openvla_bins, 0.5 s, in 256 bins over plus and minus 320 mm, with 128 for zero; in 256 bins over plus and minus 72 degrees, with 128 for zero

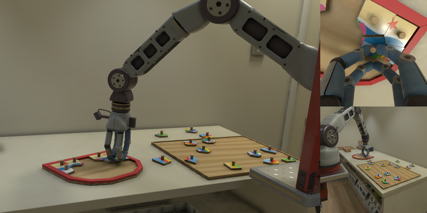R -140 160 1388, -9 98 20, 29 -17 94, 6, tips 18 -12 146, 18 10 147, -18 5 146, -18 -6 146. Camera 478, 9 -98 -20

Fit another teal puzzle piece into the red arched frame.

128 129 129 128 128 128 24 128 122 130 127 135 130 128 135 131 128 121 131
